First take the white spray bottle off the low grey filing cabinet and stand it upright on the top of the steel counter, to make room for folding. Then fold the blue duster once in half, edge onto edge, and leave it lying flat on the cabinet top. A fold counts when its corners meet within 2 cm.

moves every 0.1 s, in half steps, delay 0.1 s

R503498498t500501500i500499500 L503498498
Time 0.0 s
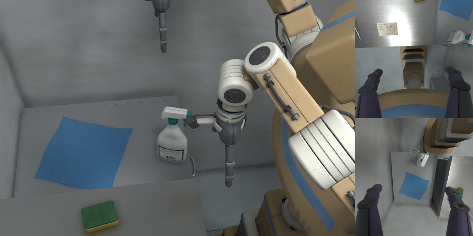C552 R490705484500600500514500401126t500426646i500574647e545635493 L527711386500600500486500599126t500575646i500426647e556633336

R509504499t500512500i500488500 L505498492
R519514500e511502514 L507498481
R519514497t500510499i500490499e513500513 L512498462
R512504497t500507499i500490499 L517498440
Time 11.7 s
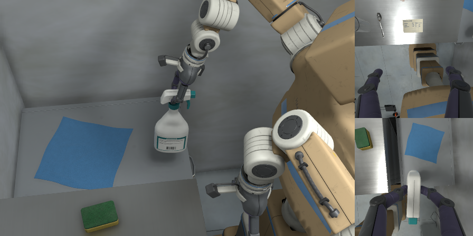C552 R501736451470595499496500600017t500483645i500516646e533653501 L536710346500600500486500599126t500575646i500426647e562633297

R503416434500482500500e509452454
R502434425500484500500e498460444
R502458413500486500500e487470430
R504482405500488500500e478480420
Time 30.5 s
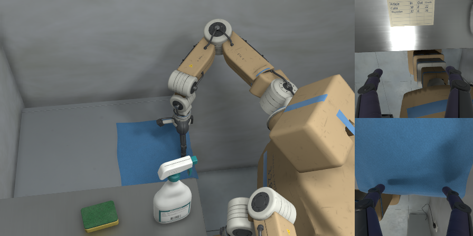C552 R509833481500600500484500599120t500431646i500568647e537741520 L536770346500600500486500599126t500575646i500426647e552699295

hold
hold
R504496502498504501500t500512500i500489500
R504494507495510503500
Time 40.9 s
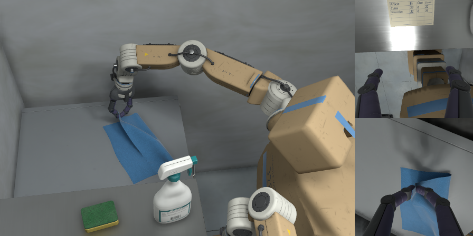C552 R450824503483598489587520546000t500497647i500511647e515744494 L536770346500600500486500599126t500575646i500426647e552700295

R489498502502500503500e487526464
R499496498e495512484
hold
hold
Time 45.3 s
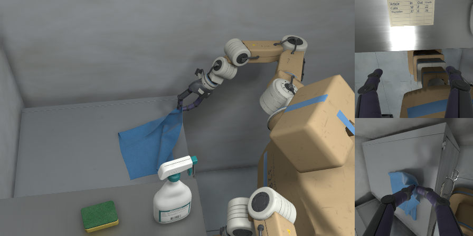C552 R509818509439579491578561512000t500497647i500511648e604763528 L536770346500600500486500599126t500575646i500426647e552700295

hold
R502514511
R503536524
R505552537
R504560545e511530488
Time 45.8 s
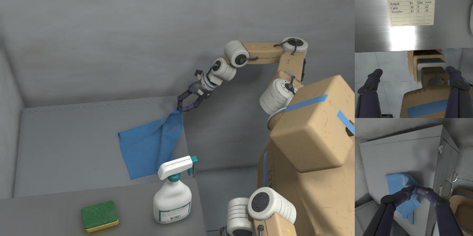C552 R509824512440579491578561512000t500497647i500511648e605765527 L536770346500600500486500599126t500575646i500426647e552700295

R508556550
R510544550
R509530544501502502500
R508520535
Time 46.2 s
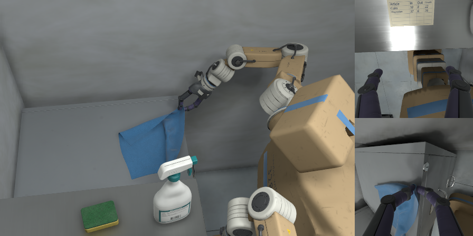C552 R510836523439579491578561511000t500497647i500511648e606769525 L536770346500600500486500599126t500575646i500426647e552700295

R506508520
R503500505
hold
hold
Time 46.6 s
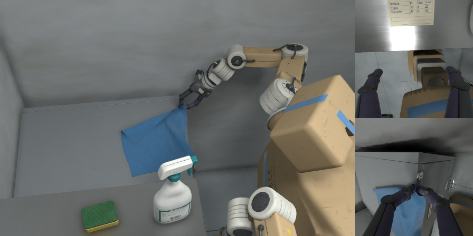C552 R511838527439579491578562511000t500497647i500511648e607770525 L536770346500600500486500599126t500575646i500426647e552700294

hold
hold
hold
hold
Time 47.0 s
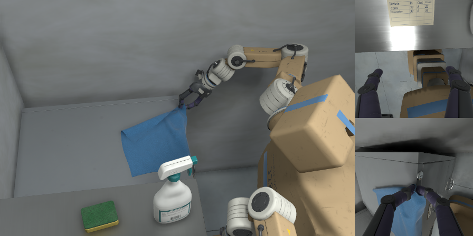C552 R511838527439579492578562511000t500497647i500511648e607770525 L536770346500600500486500599126t500575646i500426647e552700295

hold
hold
hold
hold
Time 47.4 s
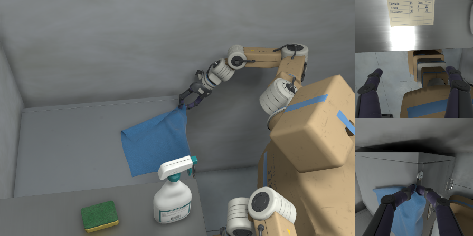C552 R511838527439579492578562511000t500497647i500511648e607770525 L536770346500600500486500599126t500575646i500426647e552700295

Rt500535474i500451461
Rt500524482i500461473
Rt500502494i500485491
Rt500486499i500505498
Rt500485500i500510499
Rt500485501i500513501
Rt500494501i500507502
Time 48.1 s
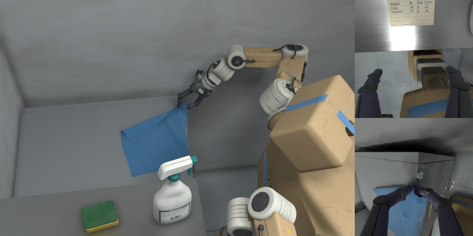C552 R511838527439579492578562511011t500485645i500513645e607770525 L536770346500600500486500599126t500575646i500426647e552700295

Rt500500501i500501501
Rt500504499i500494498
Rt500510497i500485495
Rt500512496i500483494
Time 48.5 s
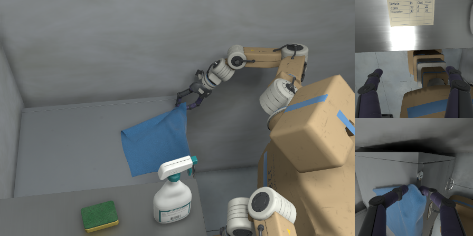C552 R511838527439579492578562511018t500482645i500516645e607770525 L536770346500600500486500599126t500575646i500426647e552700295

Rt500506498i500491497
R504496500t500492503i500511504
R507490500t500490503i500515505
R512484500
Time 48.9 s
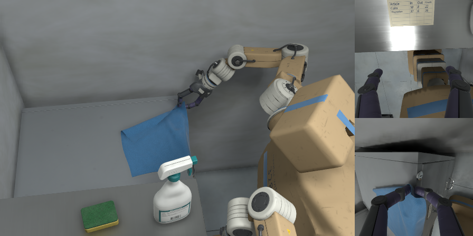C552 R511838527439579492578562511010t500484645i500512645e607770525 L536770346500600500486500599126t500575646i500426647e552700295

R517476501i500505501
R520470502t500500501i500501500e516494495
R519466497499502498500t500501500i500499500e514494496
R515462490495506496500
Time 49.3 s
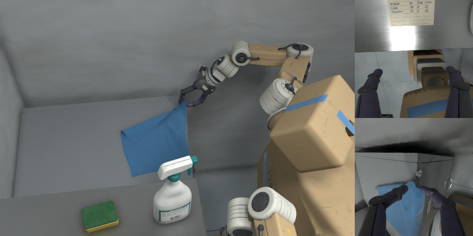C552 R515833527439579492578561511023t500480646i500520647e610768524 L536770346500600500486500599126t500575646i500426647e552700295

R501462478490514492500
R484466467487522487500
R467474459486526485500
R453484456485528484500
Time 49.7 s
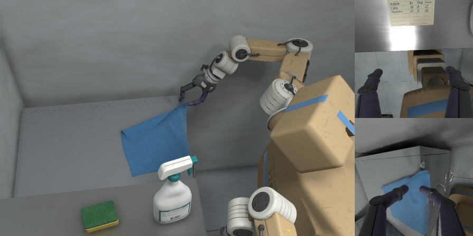C552 R514826522444583493583556496021t500481646i500519647e608764526 L536770346500600500486500599126t500575646i500426647e552700295

R448490455485530484500
R448490455485530484500
R451490455485528484500
R450492454485528484500
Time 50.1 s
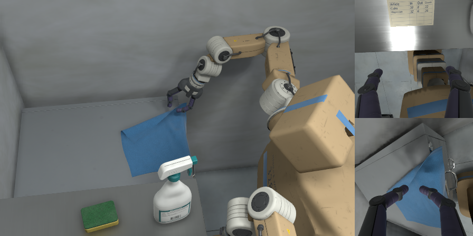C552 R502825513453588495585544472021t500481646i500519647e589758532 L536770346500600500486500599126t500575646i500426647e552700295

R447494453485530484500
R449496452485530484500
R447502450485528484500
R448508448485528484500
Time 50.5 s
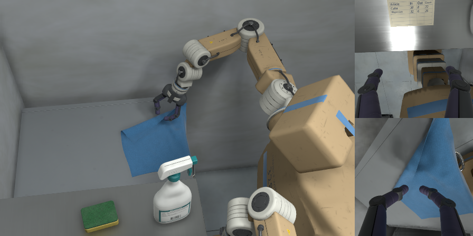C552 R490825503463593493581528449021t500481646i500519647e566750532 L536770346500600500486500599126t500575646i500426647e552700295

R448510448486530485500e408472463
R448510448484530486500e413476456
R448508448484528486500e419482450
R452508450486528485500
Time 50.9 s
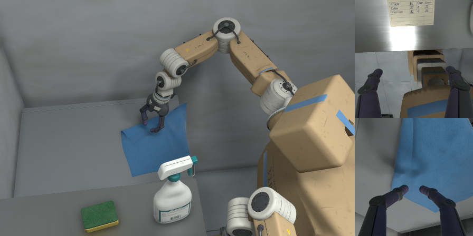C552 R479828492473596489570512430021t500481646i500519647e545744525 L536770346500600500486500599126t500575646i500426647e552699295

R460506459488522489500
R471504469490516492500
R485500484
hold
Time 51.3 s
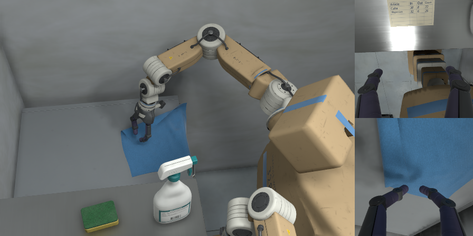C552 R470830484479597485559500419021t500481646i500519647e532743515 L536770346500600500486500599126t500575646i500426647e552700295

R502496499500500500500
hold
hold
R501504497
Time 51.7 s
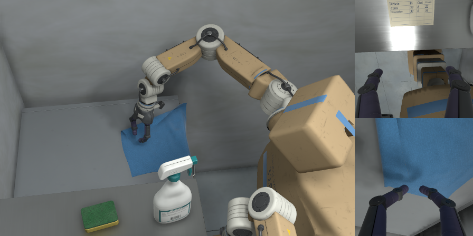C552 R470830484480597485559500419021t500481646i500519647e531743515 L536770346500600500486500599126t500575646i500426647e552700295

R501514497
R499526498
R500532500
R500526500
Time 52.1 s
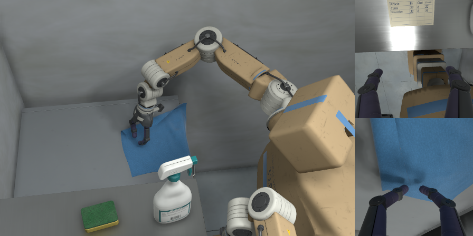C552 R469835483480597485559500419021t500481646i500519647e530745514 L536770346500600500486500599126t500575646i500426647e552700295

R501518497
R503510498
R503504498
Rt500499500
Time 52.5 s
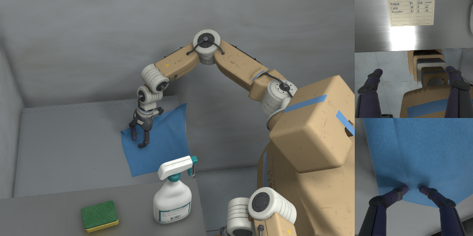C552 R469838483479597485559500419021t500481646i500519647e529747513 L536770346500600500486500599126t500575646i500426647e552700295

hold
Ri500501500
Rt500499501
Rt500492501i500508500
R501500502t500478501i500522500
R500500504t500473500i500527499
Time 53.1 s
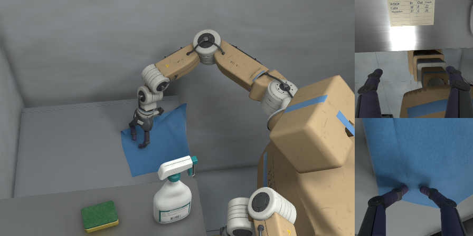C552 R469839483479597485559500419027t500478645i500522646e529747513 L536770346500600500486500599126t500575646i500426647e552700295

R499500506t500475499i500524498
R499500506t500484498i500516498
R499498503t500496500i500503500
R499496503t500517500i500478499
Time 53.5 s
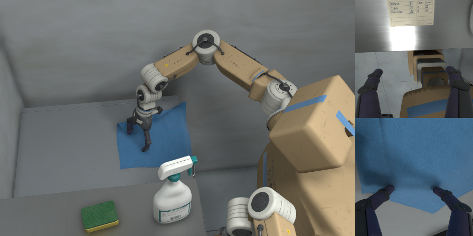C552 R468839485479597485559500419081t500450644i500548645e529747513 L536770346500600500486500599126t500575646i500426647e552700295

R499496506t500533496i500456492
R499498506t500542489i500445479
R498498504t500492502i500512503
R498496504
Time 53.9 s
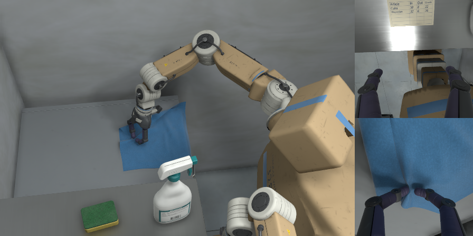C552 R468839486480597485559500419000t500487639i500502635e529747513 L536770346500600500486500599126t500575646i500426647e552700295

R499496503t500477505
R500498504t500489501
R499498506t500495500i500508500
R498498504i500507500
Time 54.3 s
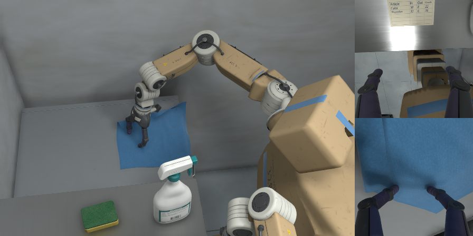C552 R467839487479597485559500419058t500460646i500535646e529747513 L536770346500600500486500599126t500575646i500426647e552700295

Ri500506500
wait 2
Ri500503501
Rt500501500i500502501
R503498498502500503500
R503500498505500504500
